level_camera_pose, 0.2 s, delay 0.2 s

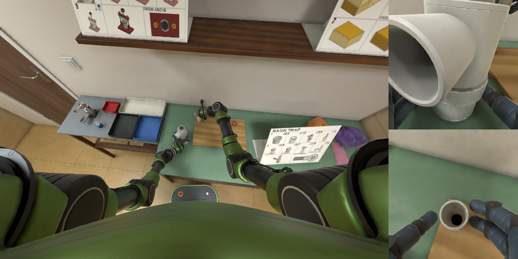R 41 837 570, -17 82 55, 96 0 29, 39, tips 0 -28 145, 12 28 146, -12 27 147. L -89 937 438, 24 24 94, 97 0 -24, 53, tips 0 36 145, 12 -36 147, -12 -32 146. Base. Camera 1764, 0 89 46, 100 0 0
R510709392483582555596500529039t500500500i500500500m500500500 L478734360524524594597500476053t500500500i500500500m500500500 B500500500

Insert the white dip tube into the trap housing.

R510709392483582555596500529024t500508500i500494500m500491500 L478734360524524594597500476038t500475495i500521495m500521494
